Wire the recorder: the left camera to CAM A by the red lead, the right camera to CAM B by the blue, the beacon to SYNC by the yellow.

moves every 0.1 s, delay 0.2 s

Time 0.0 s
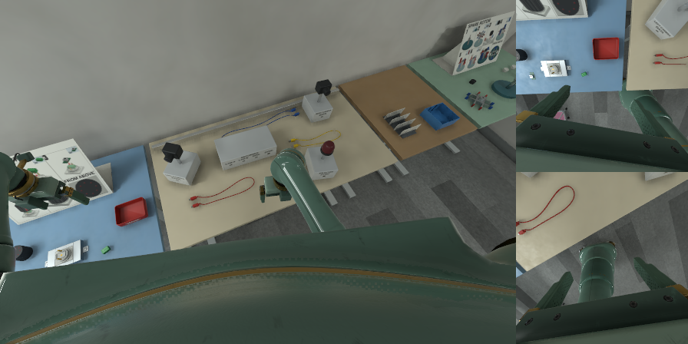C561 R519670316500600500599500512110e552611251 L354654305500600499599500512110e393594244

hold
R500502500 L500502500
R500507500e500507500 L500507500e497506499
R500514500e500516500 L501514500e495513497
R500520499e500522499 L501521499e495518497
R500525500e501522500 L500525500e496519498
R500527500e501522501 L500527500e497519499
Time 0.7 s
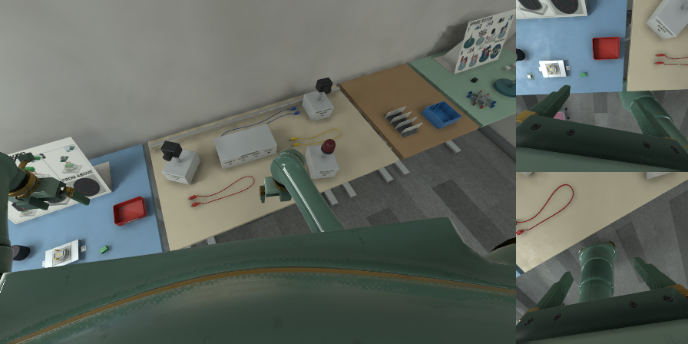C561 R519670316500600500599500512110e552610252 L354655305500600499599500512110e392592243

R501524500e501521501 L500523500e497519499
R501521500e501521500 L500520500e497519498
R500519500e500521499 L500519499e497519498
R500521499e500521500 L500521499e497519499
R500521499e500521500 L500521500e497518499
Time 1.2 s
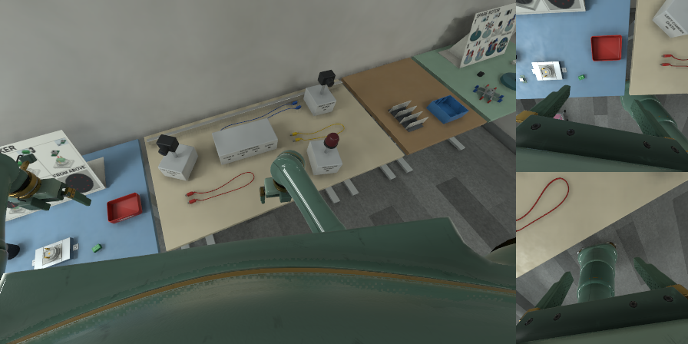C561 R519672316500600500599500512110e552610252 L354656305500600499599500512110e390591242

R500520500e500521500 L500520500e497518499
R500520500e500521500 L500519500e496518498
R500520500e500521500 L500520500e495517498
R500517500e499521499 L500517499e494517497
R500511500e498518498 L500511499e493513496
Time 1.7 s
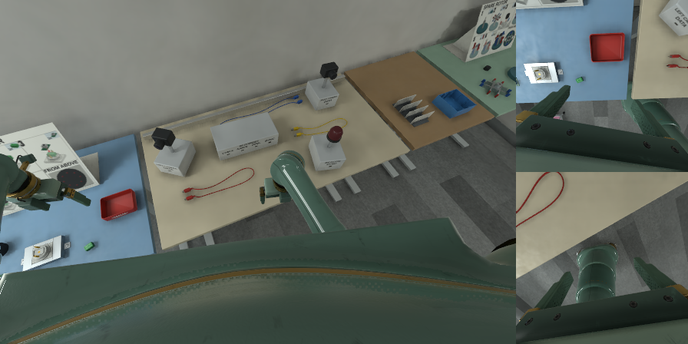C561 R519672316500600500599500512110e552610251 L354656305500600499599500512110e388590241

hold
hold
hold
hold
hold
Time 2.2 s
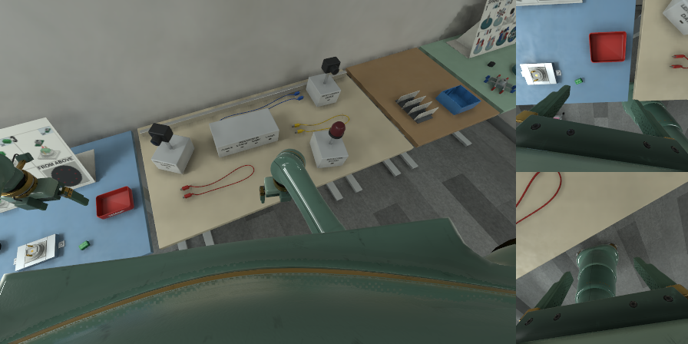C561 R519670315500600500599500512110e552611251 L354654305500600499599500512110e386589240

hold
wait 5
Re508501504
Re516501508
Re516501508
hold
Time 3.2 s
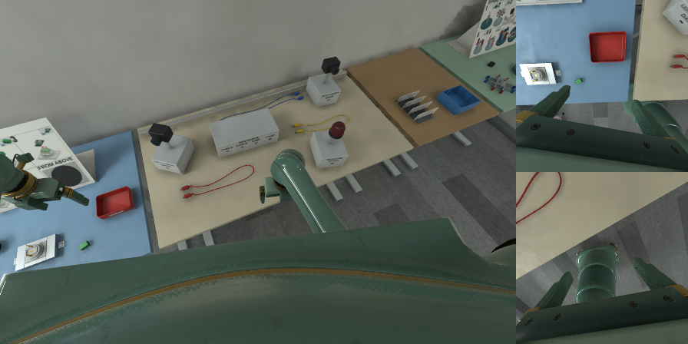C561 R519670316500600500599500512110e553611252 L354654305501600499599500512110e386589240

hold
hold
B501499501
B504494505
R501500500 B509486512
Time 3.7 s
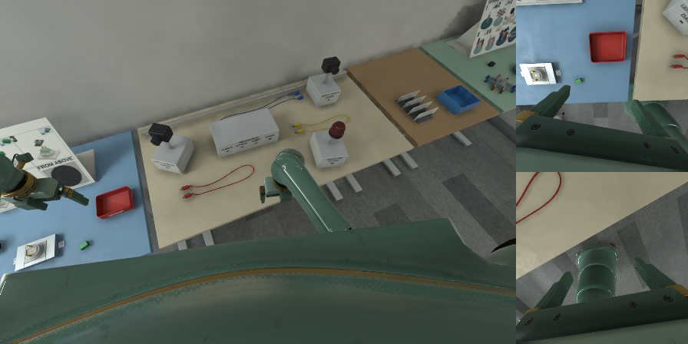C561 R519670316500600500599500512110e557611254 L354654305501600499599500512110e386589240

B514477520
B519469527
B525462533
L502499501 B529457538
B531453542
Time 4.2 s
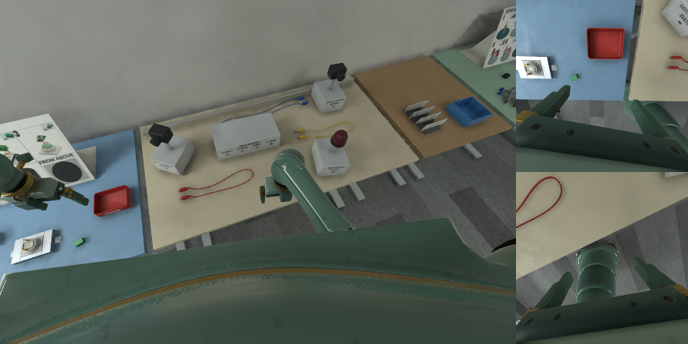C561 R519670316500600500599500512110e555611252 L354654305501600499599499512110e384589240

B533451544
B533451544
B533452543
B531454541
B527458537
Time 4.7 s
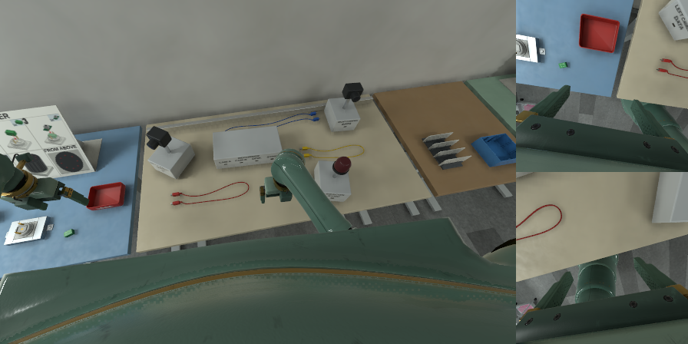C561 R519670315500600500599500512110e556611254 L354654305500600499599500512110e386589240

B523464532
B519471525
B514479518
B507489510
hold
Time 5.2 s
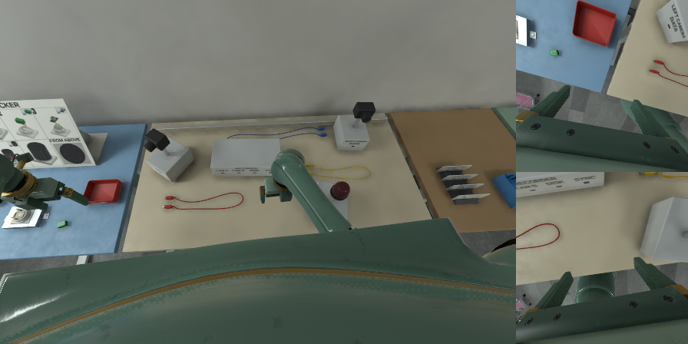C561 R519670315500600500599500512110e555611252 L354654304500600499599500512110e384589239

hold
hold
hold
hold
Re507500504
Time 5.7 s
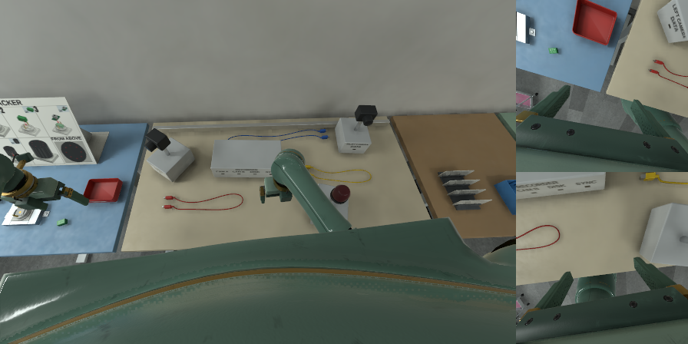C561 R519670316500600500599500512110e557611254 L354654305501600499599500512110e386589240

Re520498513
R500499500e530495522
Re532492527
R501500500e532490529
Re529487531
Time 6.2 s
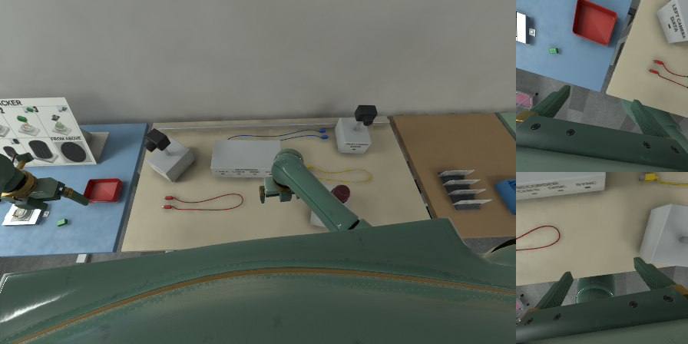C561 R519670316500600501599500512110e564610259 L354654305501600499599500512110e386589240

Re526484532
Re523482533
Re519480533
R500500500e515479532
Re510483523
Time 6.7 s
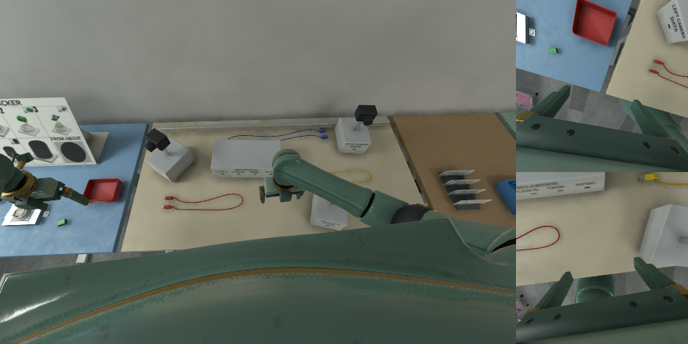C561 R519670315500600501599500512110e578603275 L354654305500600499599500512110e386589240

hold
R500499499
hold
hold
hold
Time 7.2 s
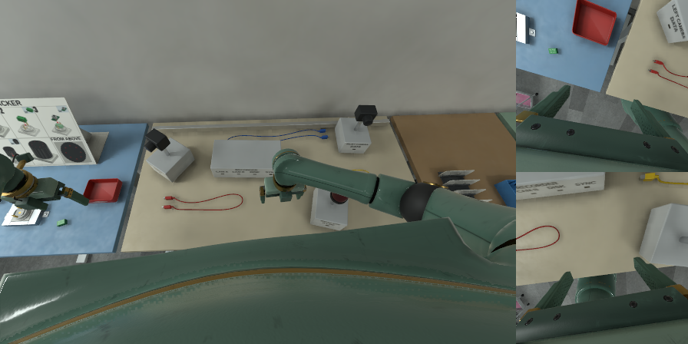C561 R519670315500600500599500512110e582597284 L354654305500600499599500512110e386589240

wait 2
Re502503502 Le498504499
L500499500
Re503507502 Le497507498
Re503509502 Le497508497
Re504511503 Le496510497
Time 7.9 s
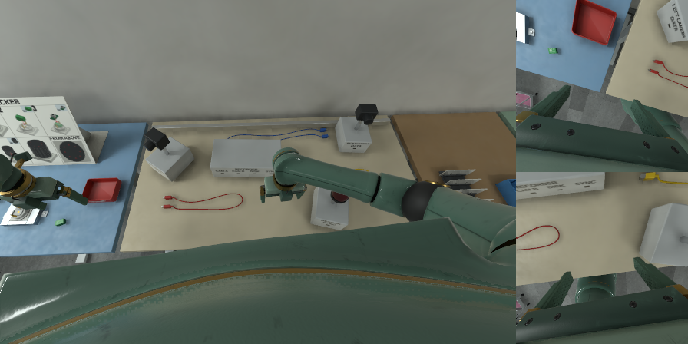C561 R519668315500600500599500512110e583596284 L354652305500600499599500512110e385589239

R500498500e504510503 L500498500e496510498
Re503511504 Le496511498
Re503512504 Le495511498
Re503513505 Le495512498
Re504513506 Le494513498
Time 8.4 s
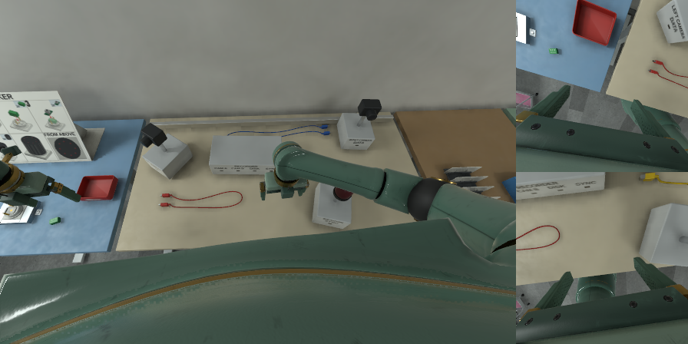C561 R519660315500600500599500512110e585594285 L354645304500600499599500512110e384586238

Re504514506 Le493513498
Re503515507 Le493513498
Re503515507 Le493513498
Re503515508 Le492512498
Re503514509 Le492511499
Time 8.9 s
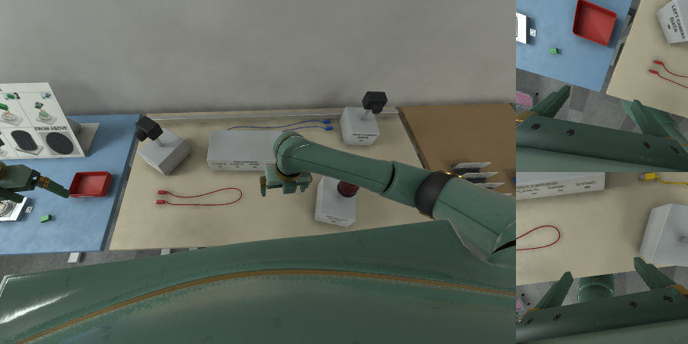C561 R519650314500600500599500512110e587591287 L354635304500600499599500512110e380583236

Re503513510 Le491511499
Re502513510 Le491510499
Re502513510 Le491509499
Re502512511 Le491508499
Re502511512 Le491507499
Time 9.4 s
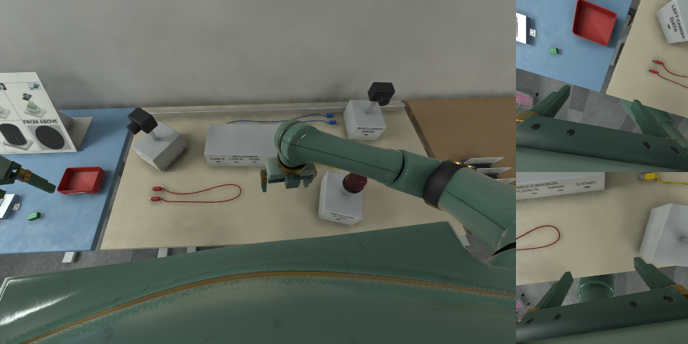C561 R520640313500600500599500512110e589589291 L354624302500600499599500512110e376579234

Re502511512 Le491507499
Re501510513 Le491506499
Re501509513 Le491505499
Re501509513 Le491505499
Re501508514 Le492505499
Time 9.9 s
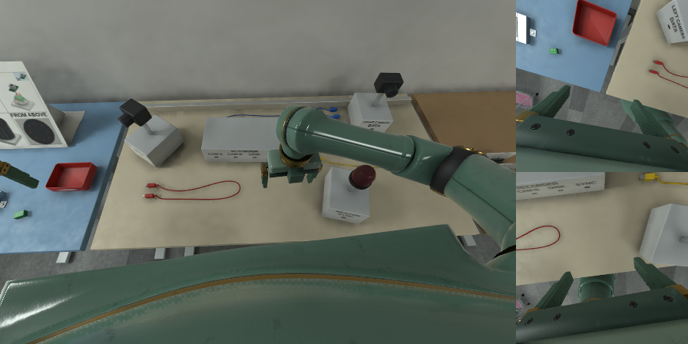C561 R520628311500600500599500512110e590582295 L354612300500600499599500512110e372570231

Re501507514 Le492504499
Re501506514 Le492503499
Re500506514 Le493504499
Re500506514 Le493504500
Re500505514 Le494503500
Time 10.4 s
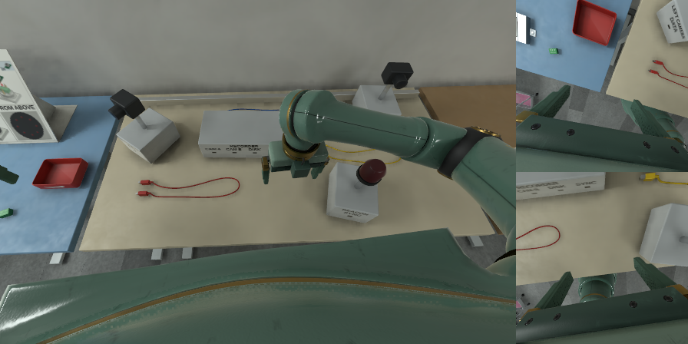C561 R520617309500600500599500512110e591575300 L355601298500600499599500512110e367561228

Re500504512 L500500499e495502500
R500501500e500503510 Le496502500
Re500503508 Le497502500
L500500500
Re500502505 Le498501500
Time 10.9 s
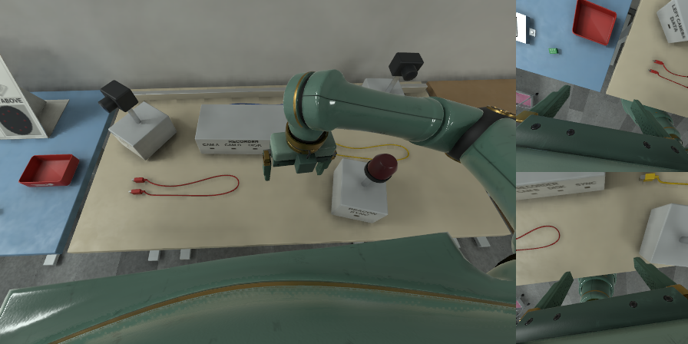C561 R520608306500600500599500512110e591568304 L355592295500600499599500512110e365554226

hold
hold
Re500500502 L500500500e500501500
hold
hold
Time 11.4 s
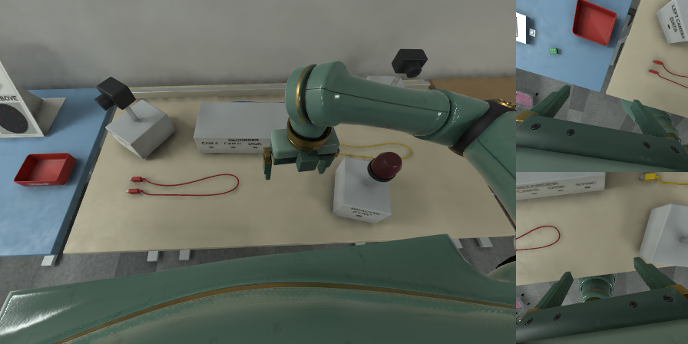C561 R520605306500600500599500512110e591566305 L355589295500600499599500512110e364551225

hold
hold
L504503502501497500494
L509506505501494500489
L515510507502490500500
L518513509503486501494
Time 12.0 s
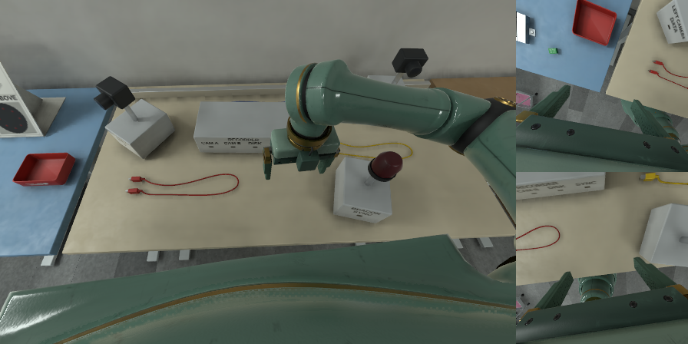C561 R520604306500600500599500512110e591566306 L356589295500600500599500513104e364551225

L521516512504484501500e503513503
L523516514504483501494
L524516514504482502500
L523516514504482502495e505515508
L524517514505483502500
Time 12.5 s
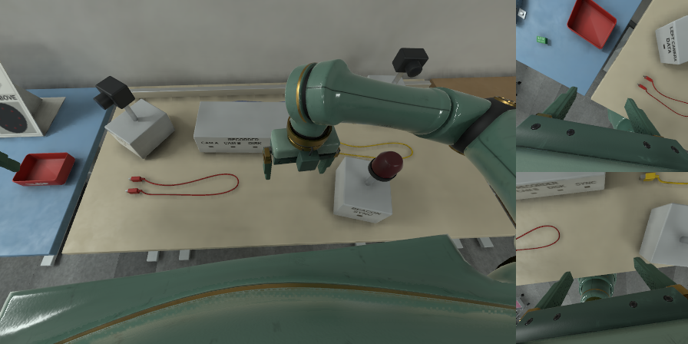C561 R520604305500600500599500512110e591566306 L364595300499600504594500535087e365555227

L524517513504483502494
L525517512504482502500
L525517511504482502494
L524517511503483503500e511520515
L523518512503483503495
